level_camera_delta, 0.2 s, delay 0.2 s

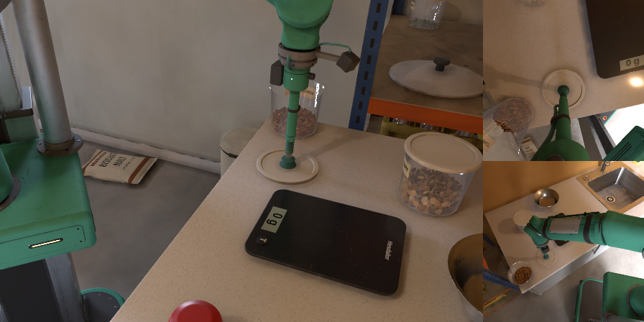R 101 474 724, 0 100 0, -45 0 -89, 0. Camera 480, 1 54 84, 100 -2 0

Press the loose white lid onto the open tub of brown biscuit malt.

R500467501500500500500
